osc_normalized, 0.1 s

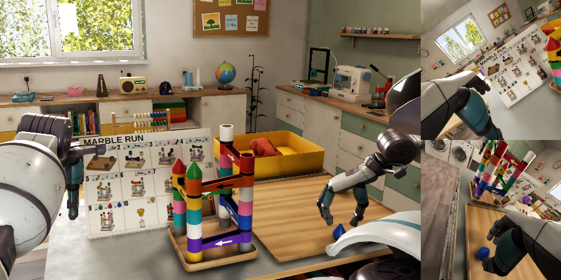R 574 -234 69, 0 0 -100, 71 71 0, 44, tips 21 26 153, 34 90 154, 9 90 154. L 807 445 205, 20 -6 -98, -94 26 -21, 119, tips 22 14 152, 30 -130 154, 6 -130 154. Camera -97 578 604, 83 -47 -29, -49 -87 1

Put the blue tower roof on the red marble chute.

[0.003, 0.003, -0.050, 0.000, 0.000, 0.000, 0.25, 0.000, 0.000, 0.000, 0.000, 0.000, 0.000, 0.000, 0.000, 0.000, -0.001, 0.001, 0.000, 0.000, 0.000, 0.000, -1.00, 0.000, 0.000, 0.000, 0.000, 0.000, 0.000, 0.000, 0.000, 0.000]
